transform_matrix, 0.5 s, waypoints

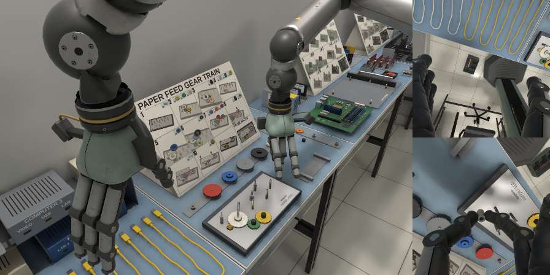R 417 -142 899, -6 10 -99, -60 79 12, 7, tips 0 -13 145, 23 89 140, 0 11 147, -23 87 140. L 474 341 1121, 0 0 -100, 0 -100 0, 126, tips 0 76 145, 23 -74 147, 0 -74 147, -23 -74 147. Base. Camera 233 533 1426, 44 -71 -55, -87 -49 -5
right matrix: -0.798 -0.599 -0.062 0.417 -0.603 0.792 0.098 -0.142 -0.009 0.116 -0.993 0.899; gripper: 0.007; thumb: 0.000 -0.013 0.145; index: 0.023 0.089 0.140; middle: 0.000 0.011 0.147; ring: -0.023 0.087 0.140
left matrix: 1.000 0.000 -0.002 0.474 0.000 -1.000 0.000 0.341 -0.002 0.000 -1.000 1.121; gripper: 0.126; thumb: 0.000 0.076 0.145; index: 0.023 -0.074 0.147; middle: 0.000 -0.074 0.147; ring: -0.023 -0.074 0.147
base: 0.000 0.000 0.000

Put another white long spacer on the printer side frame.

right matrix: -0.797 -0.600 -0.065 0.413 -0.604 0.791 0.101 -0.065 -0.009 0.119 -0.993 0.897; gripper: 0.000; thumb: 0.000 -0.008 0.143; index: 0.023 0.093 0.137; middle: 0.000 0.004 0.144
left matrix: 1.000 0.000 -0.002 0.474 0.000 -1.000 -0.001 0.341 -0.002 0.001 -1.000 1.121
